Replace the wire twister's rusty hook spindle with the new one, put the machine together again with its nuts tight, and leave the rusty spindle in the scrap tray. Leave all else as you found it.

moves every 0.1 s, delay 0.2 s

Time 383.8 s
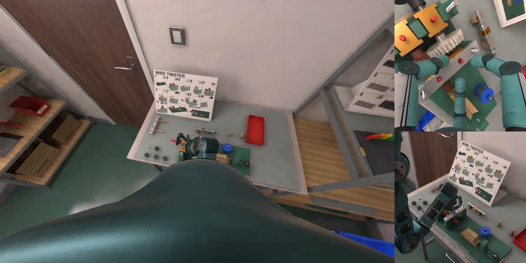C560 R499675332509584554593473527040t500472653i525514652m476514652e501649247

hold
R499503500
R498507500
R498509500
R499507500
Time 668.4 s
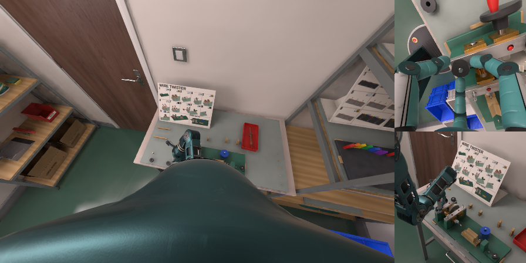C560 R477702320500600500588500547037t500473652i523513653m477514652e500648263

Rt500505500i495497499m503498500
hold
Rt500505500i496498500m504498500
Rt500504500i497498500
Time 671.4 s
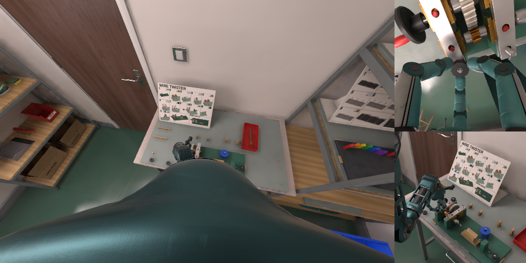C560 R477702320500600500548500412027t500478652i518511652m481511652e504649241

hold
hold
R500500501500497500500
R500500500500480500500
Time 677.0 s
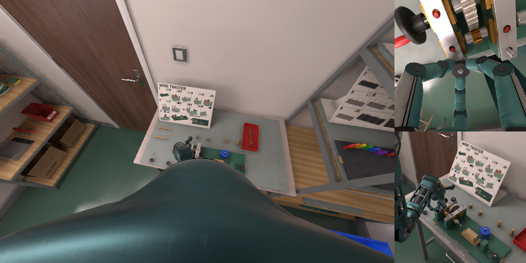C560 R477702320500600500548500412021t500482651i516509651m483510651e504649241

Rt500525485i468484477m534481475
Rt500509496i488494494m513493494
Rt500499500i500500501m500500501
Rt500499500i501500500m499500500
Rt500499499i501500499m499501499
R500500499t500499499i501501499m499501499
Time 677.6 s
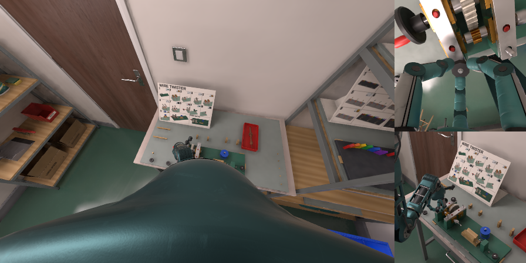C560 R477702320500600500548500412025t500480652i518510652m482511653e504649241

Rt500497499i503501499m497502499
hold
Rm498501500
Rt500499501i502501501m499501501
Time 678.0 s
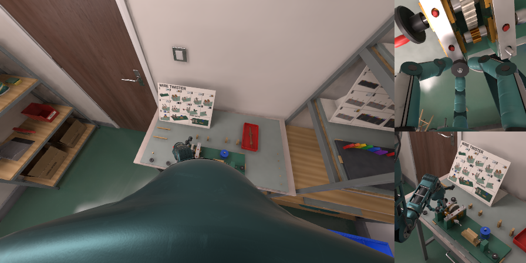C560 R477702320500600500548500412030t500477651i520512651m479512652e504649241

Rt500498501m499501501
Rt500498501i502501501
R500500500500497500500
R501500500500480499500
R501500500500461499500t500499500
R500500501500452500500
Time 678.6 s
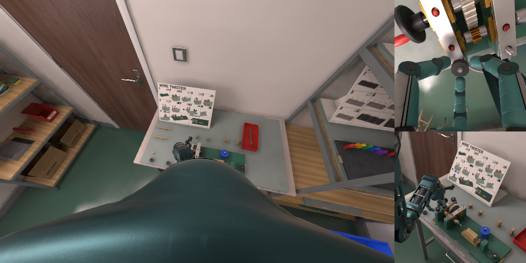C560 R477702320500600500549500413035t500474652i523513652m477513652e504649241

R500500501500450501500
R500499502500450501500
R500499501500450500500
R500500501500451500500
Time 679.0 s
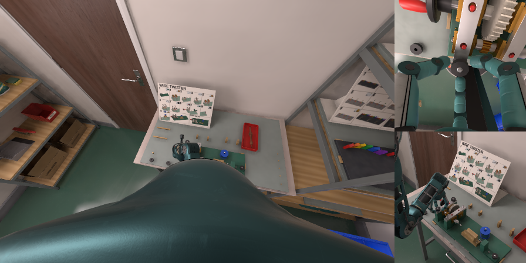C560 R477702320500600500592500460036t500473652i523513652m477513652e502649247

R500500500499453500500
R500500500499466500500
R500500500499482500500
R500500500499493499500
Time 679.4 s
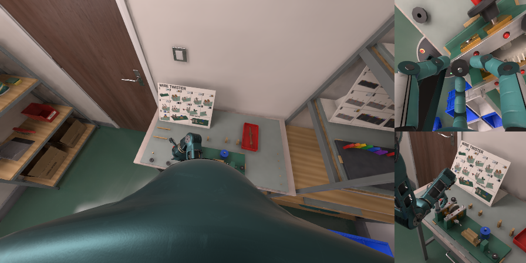C560 R477702320500600501595500531036t500473652i523513652m477513652e500649260

R500500500500498499500
hold
R500500500500500500500t500502500i498499500m502499500
Rt500507500i496498500m504498500
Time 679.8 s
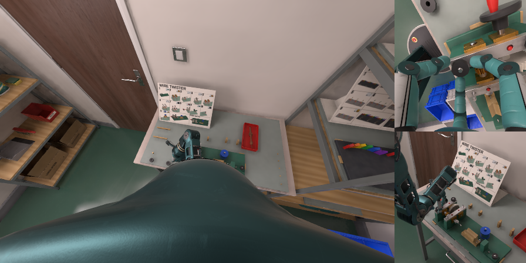C560 R477702320500600500588500547036t500473652i523513652m477513652e500648263

Rt500509500
Rt500504500i496498500m504498500
Rt500499500i496498500m504498500
R501500500i496498500m504498500
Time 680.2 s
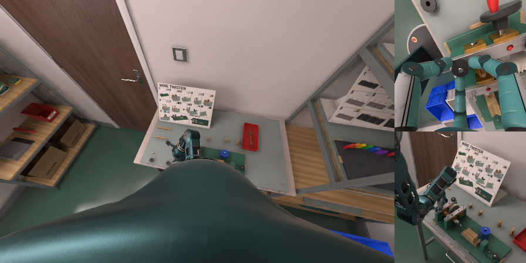C560 R477702320500600500588500547028t500479652i520512652m480511652e500648263

Rt500508497i491495496m509495496
Rt500523489i475485483m525485483
Rt500534479i462478467m538478467
Rt500535477i460477464m540477463
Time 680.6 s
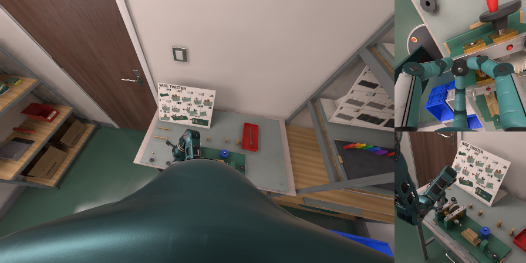C560 R477702320500600500588500547024t500479652i518510653m483510653e500648263

R501499500500502500500t500533478i461478465
R501499500500511500500
R501499500500521500500t500533478
R502499500500526500500
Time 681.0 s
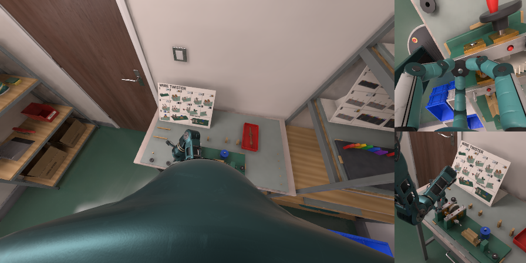C560 R477702320500600500589500545021t500482651i516509651m483510652e500648263

R501499500501525500500
R501499499501516500500
hold
hold
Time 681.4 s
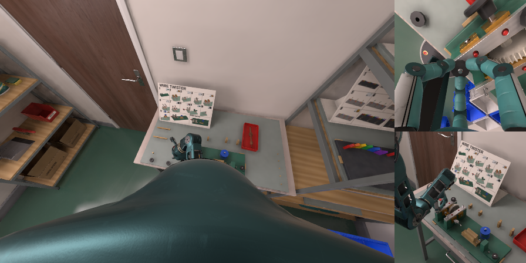C560 R477702320500600500599500512021t500482651i516509651m483510652e501649257

R501499500500511500500
R501499499500522500500
R501499499501526500500i461479466m541477463
R501499499501525500500i461479466m541477463
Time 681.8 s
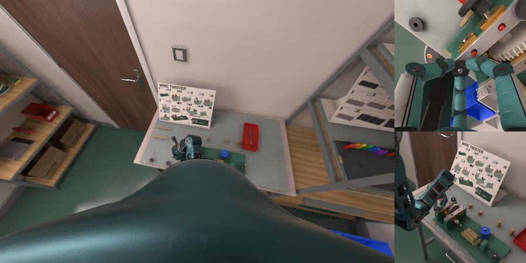C560 R477702320500600499600500500021t500482651i516509651m483510652e501649255

R501499499500516500500i461479466m541477463
Ri461479466m541477463
Ri461479466m541477463
Ri461479466m541477463
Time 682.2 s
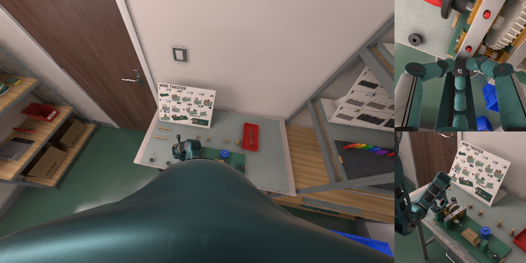C560 R477702320500600500596500472021t500482651i516509651m483510652e502649250

R501499499501502500500i461480466m541478463
R501499499501511500500i461480466m541478463
R501499499500521500500i461480466m541478463
R501499499500526500500i461480466m541478462
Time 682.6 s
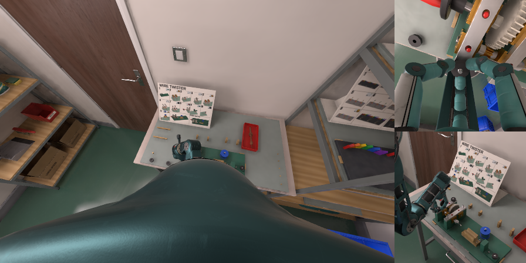C560 R477702320500600500595500469021t500482651i516509651m483510652e502649249

R501499499500525500500i460480466m541478462
R501499499500516500500i460480466m541478462
Ri460480466m541478462
Ri460480466m541478462
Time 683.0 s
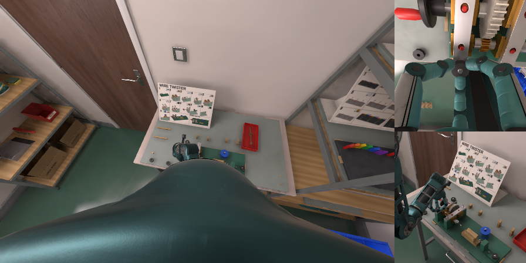C560 R477702320500600500579500439021t500482651i516509651m483510652e502649245

Ri460481466m541478462
R501499499501502500500i460481467m541478463
R501499499501511500500i460481467m541478463
R501499499500521500500i460481467m541478463
R501499499500526500500i460481467m542478463
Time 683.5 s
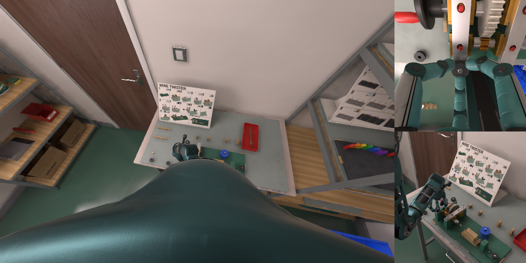C560 R477702320500600500577500436021t500482651i516509651m483510652e503649244

R500499499500525500500i460481466m542478462
R500499499500516500500i460481467m542478462
Ri460481467m542478462
Ri460481467m541478463
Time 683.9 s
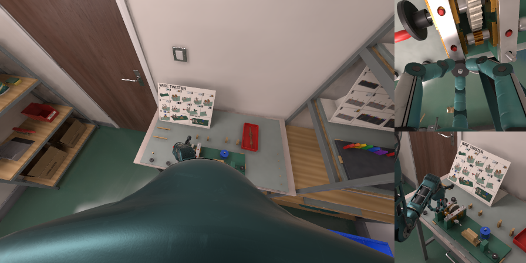C560 R477702320500600500552500415021t500482651i516509651m483510652e504649241

Ri460481467m541478463
Rt500526485i468484477m534482474
Rt500509496i488494494m513493494
Rt500499500i500500501m500500501
Rt500499500i501500500m499500500
Rt500499499i501501499m499501499
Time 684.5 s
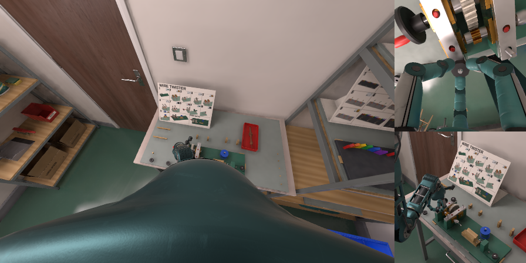C560 R477702320500600500548500412023t500481651i517510652m482510652e504649241

R500500500t500499499i501501499m499501499
Rt500496500i503502500m496502500
Rt500495500i504502500m496502500
Rt500496501
Ri502501501
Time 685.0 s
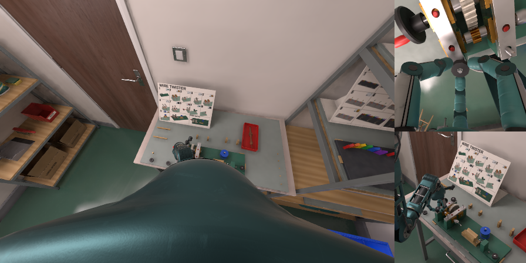C560 R477702320500600500548500412029t500478651i520511652m480512652e504649241

R500499500t500499501
R500493499
R500488499500498500500
R500487500500492500500
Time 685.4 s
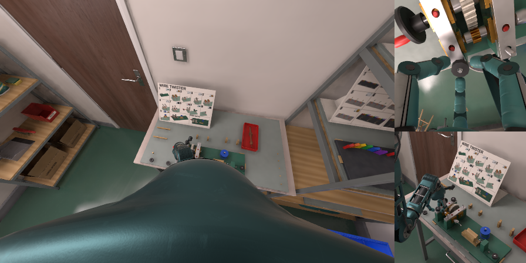C560 R477702320500600500548500412037t500473652i523513652m477513652e504649241

R500489502500487500500
R500493506500484500500
R501495509500484500500
R501497507500490500500
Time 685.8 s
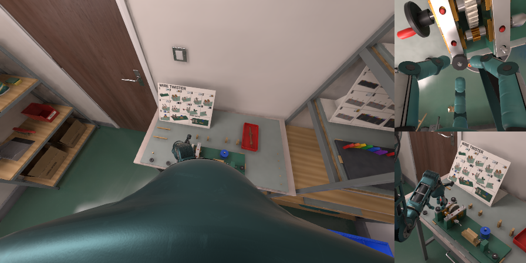C560 R477697320500600500557500418037t500473652i523513653m477513652e503649242

R501499503500496500500
hold
hold
hold
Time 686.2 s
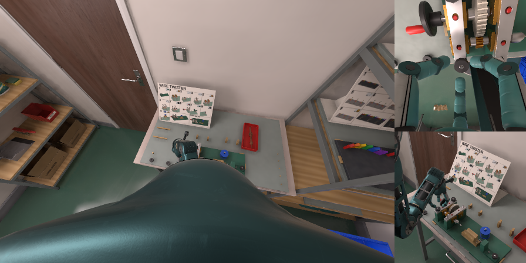C560 R477695323500600500569501428037t500473652i523513653m477513652e502649246

hold
R500501500
R500502500
hold
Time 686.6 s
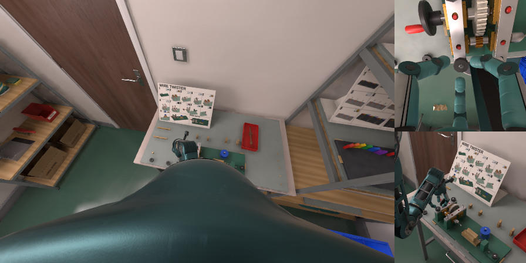C560 R477695323500600500569501428037t500473652i523513653m477513652e502649246

hold
hold
R501499505500493500500
R502499511500485500500
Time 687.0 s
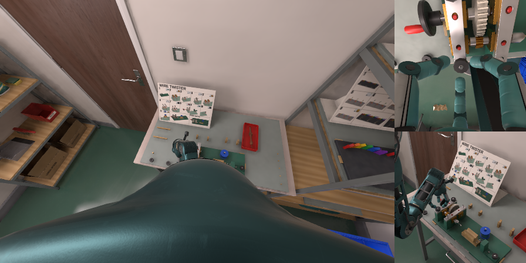C560 R477696323500600500569500428037t500473652i523513653m477513652e502649246

R503499515500482500500
R504499514500481500500
R504498514500481500500
R503498514500482500500
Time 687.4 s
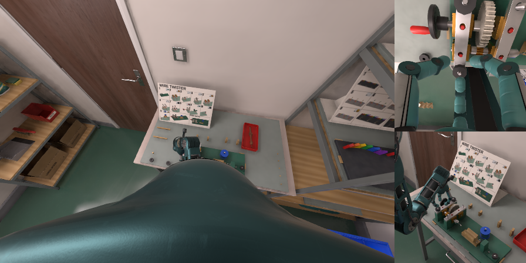C560 R478696327500600500583500444037t500473652i523513653m477513652e501649251

R503499514500482500500
R503500514500482500500
R502500513500481500500
R502500513500481500500
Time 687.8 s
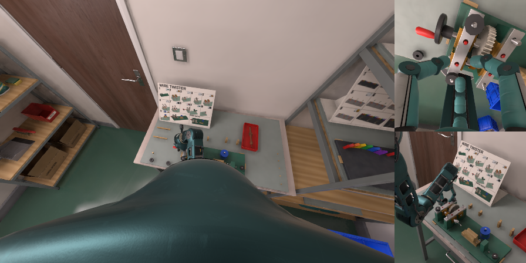C560 R479695333500600500595500469037t500473652i523513653m477513652e501649261

R503500512500482500500
R502501512499482500500
R502501512499482500500
R502501512500482500500
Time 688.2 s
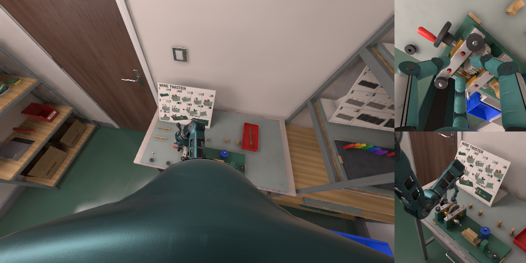C560 R480695339500600500600500497037t500473652i523513653m477513652e501647271

R503501511500482500500
R503501512500482500500
R503502513500482500500
R503504512500482500500
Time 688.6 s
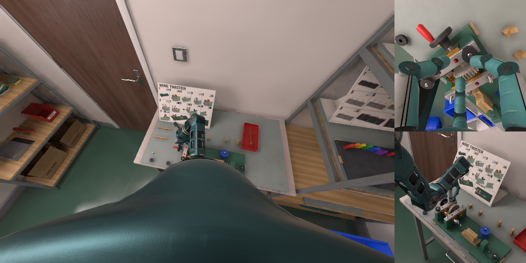C560 R481696344500600500597500524037t500473652i523513653m477513652e501644281

R502507509500483499500
R500510505500485499500
R500512502500490500500
R500513501500494500500
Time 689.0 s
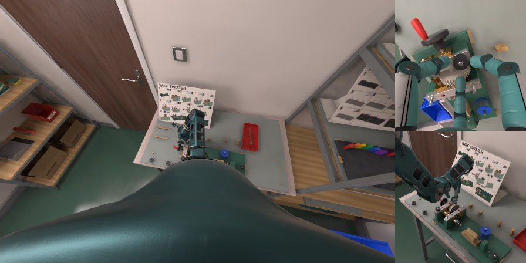C560 R482698348500600500587500548037t500473652i523513653m477513652e500639290

R500509500500497500500
hold
hold
hold
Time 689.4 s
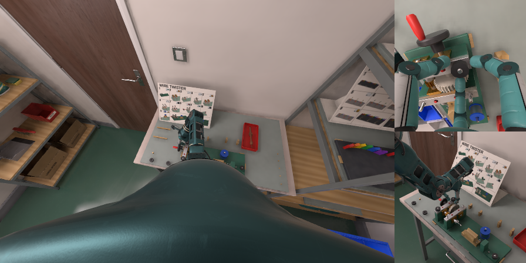C560 R482703348500600500583500556037t500473652i523513653m477513652e500638293

Rt500503500i497498500m502499500
Rt500505500i495497500m507496500
Rt500505500m508495500
Rt500505500i495497500m504498500
Rt500501500i498499500
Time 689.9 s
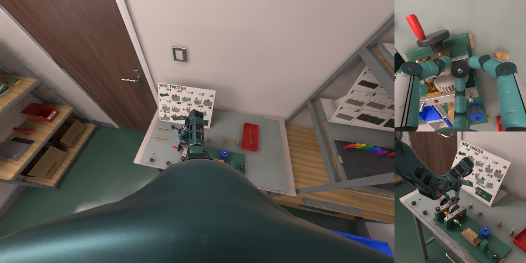C560 R482703349500600500583500556029t500477652i520511653m480511652e500638293

Rt500514493i482490490m517490490
Rt500525486i470483478m530483479
Ri470483478m529483479
R500499501500501500500t500524486i470483478m530483478
R501499500500508500500
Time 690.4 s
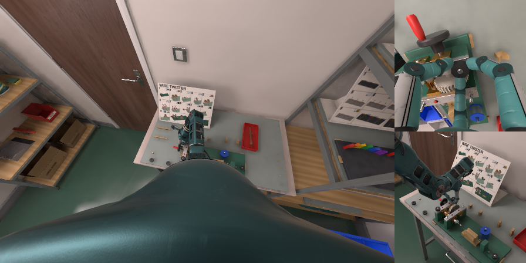C560 R482703348500600500583500556023t500480652i517510652m483510652e500638293

R501499500500516500500
R501499500500526500500
R501498500501533500500t500527484i467481474m534480473
R501498500501536500500t500530481i464479469m537478468
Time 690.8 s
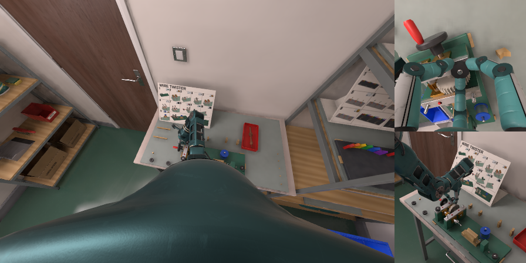C560 R482703348500600500589500545022t500480651i516509652m483510651e500639291

R500498500500537500500t500533479i461478465m540477464
R500498499500537500500
R500498499501536500500t500532479
R500498499501537500500m540477463
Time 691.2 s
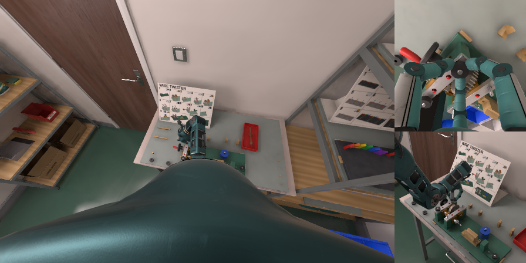C560 R482703349500600499600500495021t500481651i516509651m483510651e501643282

R500498499501537500500
R500498499501537500500
R500498499500537500500
R500498499500537500500
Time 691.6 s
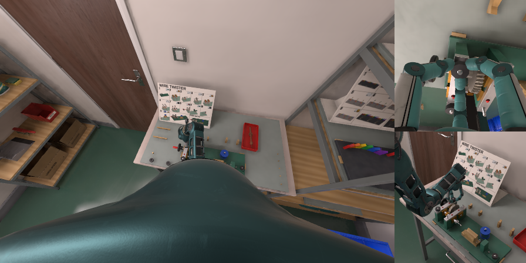C560 R482703349500600500583500445021t500481651i516509651m483510651e500646273

R500498499501535500500
R499498499501522500500
hold
hold
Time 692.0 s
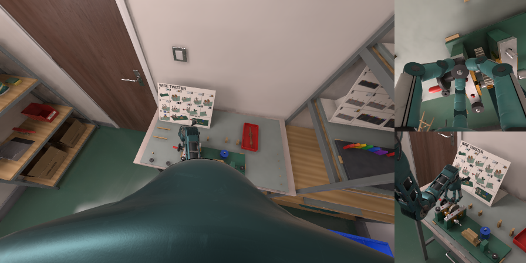C560 R482703348499600500544500410021t500481651i516509651m483510651e499648267

R499498500500501499500i461479465
Ri461479465
Ri461479465m540477464
Rt500524486i468483476m533481475
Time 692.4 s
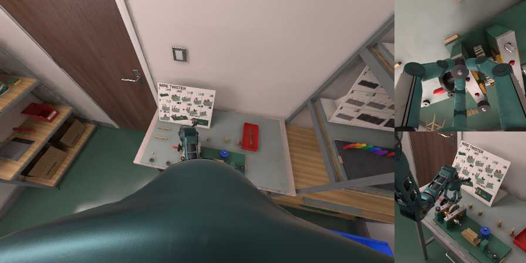C560 R482703349500600500538500408021t500482651i516509651m483510651e499648267

Rt500509496i488494494m513493494
Rt500499500i500500501m500500501
Rt500499500i501500500m499500500
R499499499500501500500t500499499i501501499m499500499
Rt500498500i501501499m499500499
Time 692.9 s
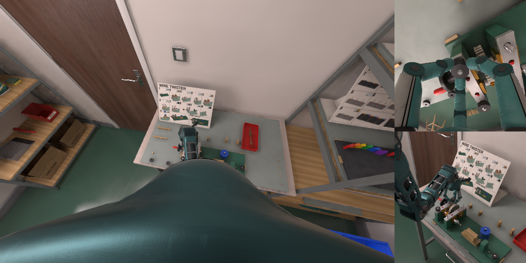C560 R482703349500600500538500407025t500480651i517510653m481511653e499648267

Rt500497500i502501499m498501499
Rt500497500
Rt500499500
hold
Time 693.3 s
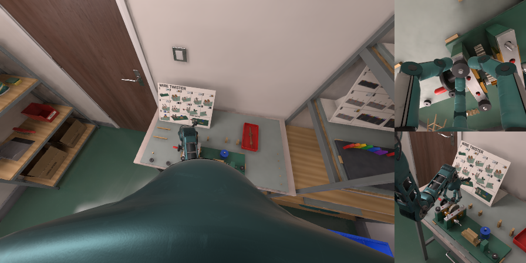C560 R482702349500600500537500407030t500477651i520512652m480512652e499648267

Ri502501500m499501500
Rt500498501m498501501
R500500500500497500500t500497501i502501501
R501500500500481500500t500497501i502501501
R501500500500465500500
R500500500500457500500
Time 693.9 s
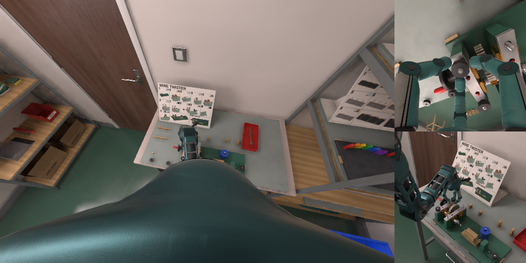C560 R482702349500600500539500408034t500475652i522513652m477513652e499648267

R500500500500455500500
R501500501500454500500
R500500501500454500500
R500500501500455500500
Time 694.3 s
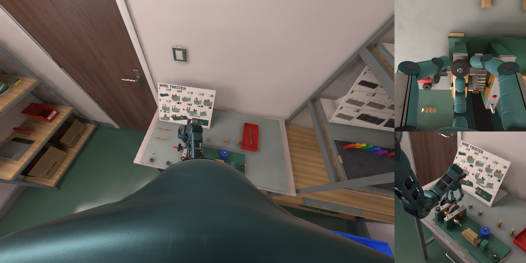C560 R482702348500600500583500445036t500474652i523513653m478513652e500646273

R500500501499455500500
R500499501499455500500
R500499500500458500500
R500500500500469500500
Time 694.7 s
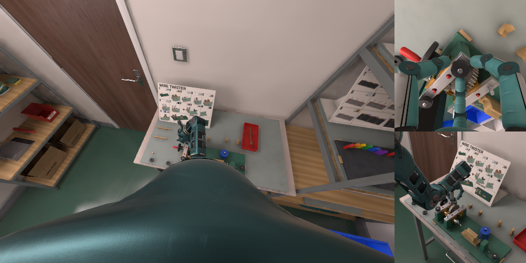C560 R482703348500600500600500510036t500474652i523513653m477513652e501642284

R500500500499482500500
R500499500499492500500
hold
hold
